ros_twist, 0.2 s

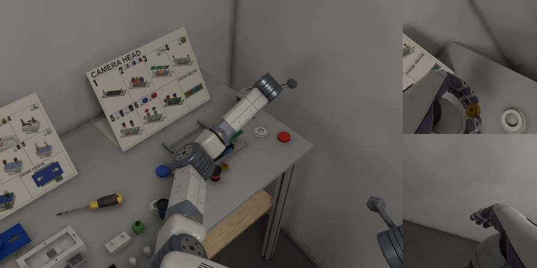R 519 42 274, 0 0 -100, 100 0 0, 96, tips 15 -12 123, 21 106 124, 4 106 125, -13 107 122, -28 104 102. L 477 773 98, 1 1 -100, 6 -100 -1, 18, tips 16 -29 124, 24 -61 125, 6 -62 125, -10 -42 56, -22 -42 51. Base. Camera -17 -206 1097, 21 67 -72, 95 -30 0

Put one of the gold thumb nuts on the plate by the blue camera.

right_twist: {linear: {x: 0.000, y: 0.000, z: 0.000}, angular: {x: 0.00, y: 0.00, z: 0.00}}
right_gripper: {position: 0.096}
right_thumb: {thumb_x: 0.000, thumb_y: 0.000, thumb_z: 0.000}
right_index: {index_x: 0.000, index_y: 0.000, index_z: 0.000}
right_middle: {middle_x: 0.000, middle_y: 0.000, middle_z: 0.000}
right_ring: {ring_x: 0.000, ring_y: 0.000, ring_z: 0.000}
right_little: {little_x: 0.000, little_y: 0.000, little_z: 0.000}
left_twist: {linear: {x: -0.114, y: -0.059, z: 0.035}, angular: {x: 0.00, y: 0.00, z: 0.69}}
left_gripper: {position: 0.003}
left_thumb: {thumb_x: 0.000, thumb_y: 0.000, thumb_z: 0.000}
left_index: {index_x: 0.000, index_y: 0.000, index_z: 0.000}
left_middle: {middle_x: 0.000, middle_y: 0.000, middle_z: 0.000}
left_ring: {ring_x: 0.000, ring_y: 0.000, ring_z: 0.000}
left_little: {little_x: 0.000, little_y: 0.000, little_z: 0.000}
cmd_vel: {linear: {x: 0.000, y: 0.000}, angular: {z: 0.00}}
